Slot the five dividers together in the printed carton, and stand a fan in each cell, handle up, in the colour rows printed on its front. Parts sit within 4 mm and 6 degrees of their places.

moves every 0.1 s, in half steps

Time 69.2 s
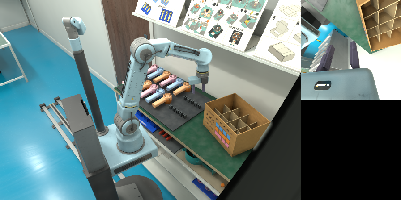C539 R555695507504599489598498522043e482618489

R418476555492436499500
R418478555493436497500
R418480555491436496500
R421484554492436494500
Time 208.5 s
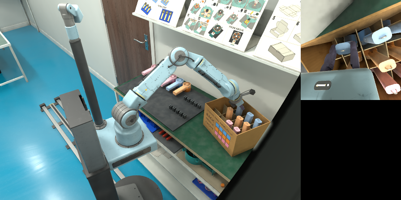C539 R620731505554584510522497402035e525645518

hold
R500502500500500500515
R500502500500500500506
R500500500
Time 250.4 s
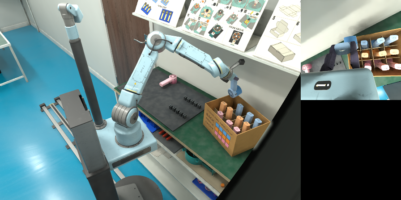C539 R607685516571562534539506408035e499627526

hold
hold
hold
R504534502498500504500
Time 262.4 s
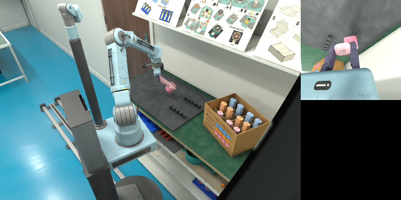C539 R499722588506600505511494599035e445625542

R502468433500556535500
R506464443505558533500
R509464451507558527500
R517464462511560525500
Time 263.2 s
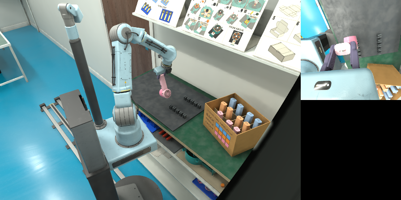C539 R507706568480593530585501552035e456612525

R559468467520560509500
R567468464521560507500
R573468456520562505500
R581468447519562502500
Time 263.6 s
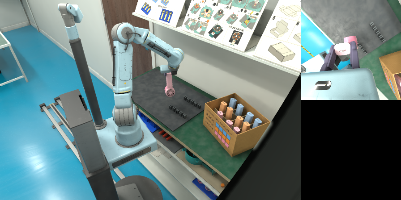C539 R521699560494586551600502508035e459609518

R587470438519560497500e511490481
R591472425518562495500e510492483
R590474413518564495500e512494483
R591476405517562492500
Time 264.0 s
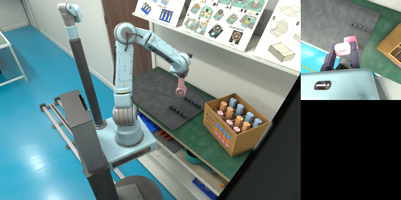C539 R541693544523578559592503461035e462607513

R594476404515560491500
R592478399515560491500
R586480396514558489500
R581482398511554490500e537518525
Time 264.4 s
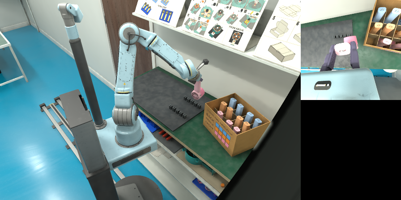C539 R561688521553569550566504425035e468608514

R577482403510550492500
R564486421509540491500
R542490442505528494500
R519494471502514496500
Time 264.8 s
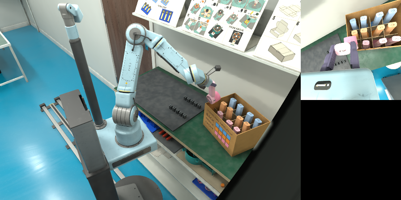C539 R574685504570562535540507409035e476611518

R508498493
hold
R499502502500500500500
hold
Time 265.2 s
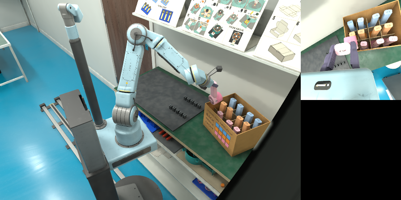C539 R575684503571562534538507408035e477612518

R499500502
R502504501
R503532503499500502500
R505564504496500505500
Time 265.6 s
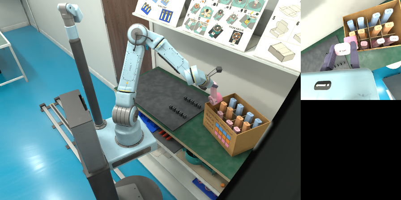C539 R575687503571562534538507408035e479613520

R509580504495500506500
R509578504495500506500
R512564508490500513500
R514550513485500519500
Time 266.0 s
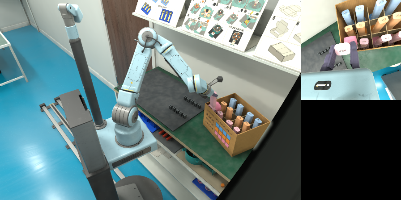C539 R578704504566569530538504408035e489622528

R515546516486500520500
R516548514490500517500e529538528
R513556510492498512500e534544526
R508562506497496507500e537542521
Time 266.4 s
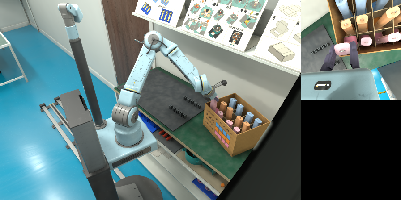C539 R581715507556579524538501408035e496631534

R504560502500496504500
R501554503501496503500
R499550502
R500544500502496501500
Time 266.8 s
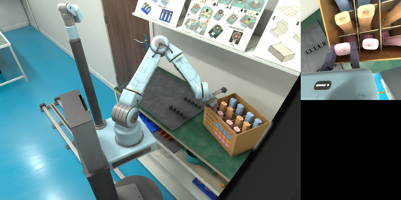C539 R582727508554580525540502409035e503639537

R501526498
hold
hold
hold
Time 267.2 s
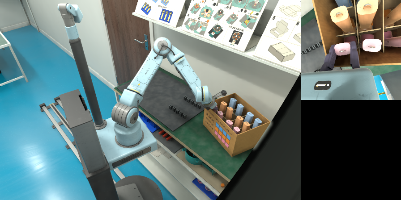C539 R582731508553580527542502409035e505641537

R498508499498500499500
R494514499
R496510500
hold
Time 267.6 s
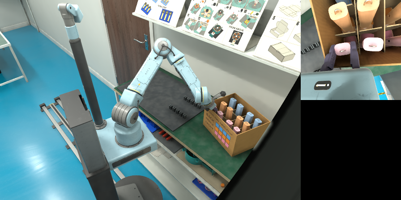C539 R581732508554580526542502409035e506642538

R503502499502492501500
R505502498504486502500
R503502497502490501500
R502502501500496500500
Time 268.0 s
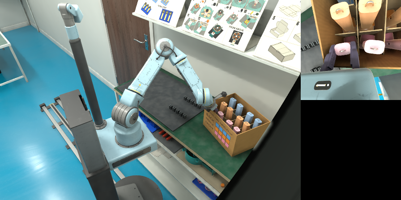C539 R582733507551580531548504412035e508641535

hold
hold
hold
R500502500500500500514
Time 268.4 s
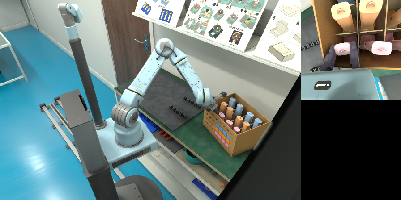C539 R582733507551580531548504412035e508641535

R500502500500500500504
R501500498
hold
R502500496
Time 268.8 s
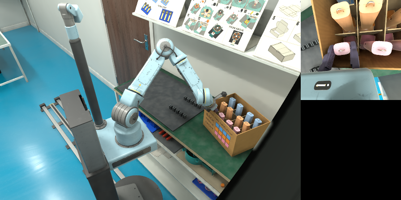C539 R582733507551580531548504412039e509641535

hold
hold
hold
hold
hold
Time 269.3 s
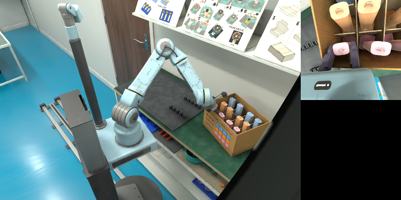C539 R582733507551580531548504412039e509641534

R494482495500500500503
R489462491
R496440489499496502500
R512428492498488504500e481452465
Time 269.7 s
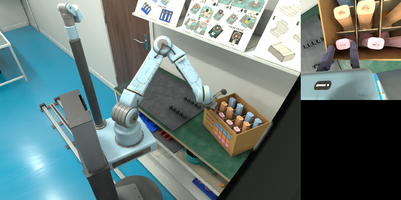C539 R581725505550580532549504413042e505635531

R539440496497468507500e515472452
R561466497493448510500
R563488496492438512500
R549502494494438508500
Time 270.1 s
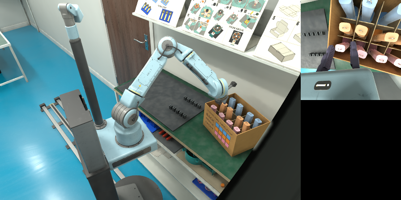C539 R591716504532585542575505434042e514633519

R542508495493436506500
R537514495493436506500
R533516495494436504500
R531518494495438502500
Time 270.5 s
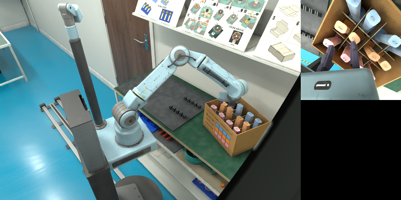C539 R600719503506588547597506478042e528640507

R528518495495440502500
R527518494495444502500
R522514495496456500500
R514512498496468500500
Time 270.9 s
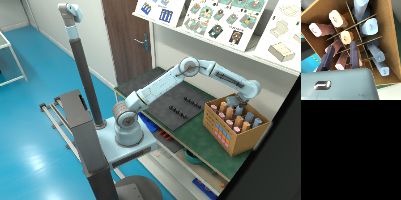C539 R606723502486590542598507519042e537651498

R506506501498482499500
R502502501
hold
R500500500
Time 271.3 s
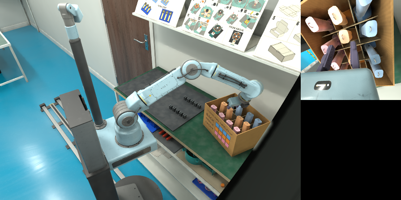C539 R606723502483590540596507526042e539653497

R499504502
R494520508
R491536516e501514522
R491538520
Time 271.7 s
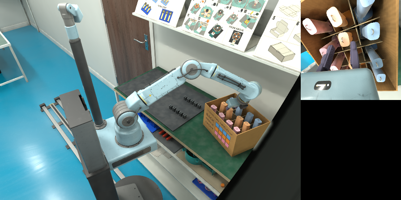C539 R605728503483590540596506526042e539654500

R493532516
R491526509
R490520507
R492510503
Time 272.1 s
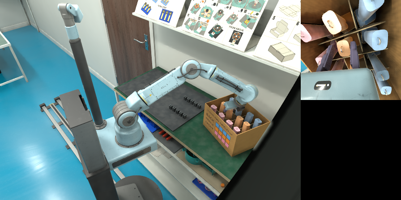C539 R603734506483590540596507526042e539656503

hold
hold
hold
R501500498500500500460
R501500498500500500460
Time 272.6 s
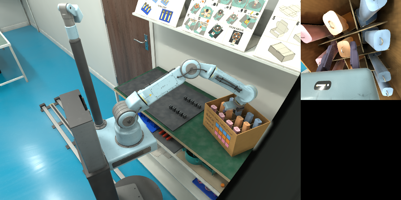C539 R603734506483590540596506526042e539655503

R500500500500500500460
hold
hold
hold
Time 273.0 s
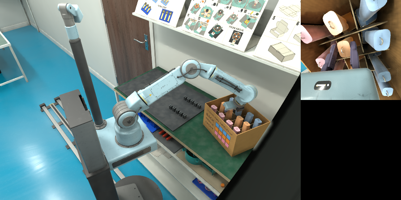C539 R603734506483590540596506526027e539655503

R500500500500500500467
hold
hold
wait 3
R501498498502500501500
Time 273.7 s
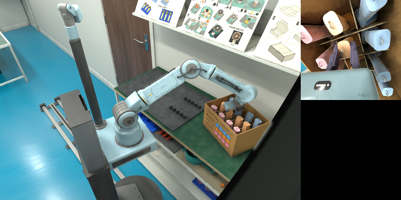C539 R603734506483590540596507526025e539655503

R501496498504500502500
R502496496505502502500
R502498496
hold
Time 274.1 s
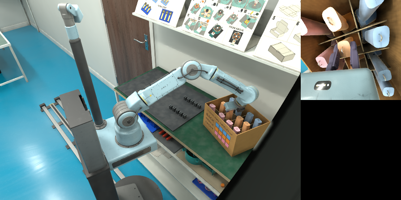C539 R603733505482589542596507526025e539656501

R499502502502500501500
R499504502
R499504502
hold
